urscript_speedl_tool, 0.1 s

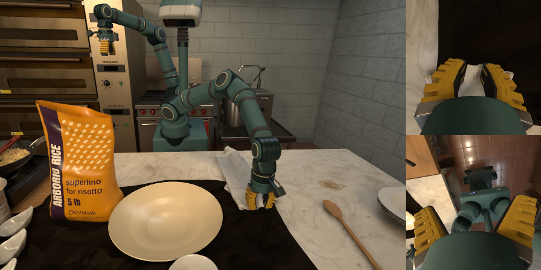R -482 42 1220, 0 100 0, -8 0 100, 87. L 191 471 598, 0 100 0, -99 0 -16, 26. Camera 490, 1 36 93, 100 -2 0

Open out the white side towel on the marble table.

speedl(in_tool([0.000, 0.000, 0.000, 0.00, 0.00, 0.00]), a=5) # right
rq_move(1) # right
speedl(in_tool([0.000, 0.000, 0.000, -0.04, 0.01, -0.01]), a=5) # left
rq_move(208) # left
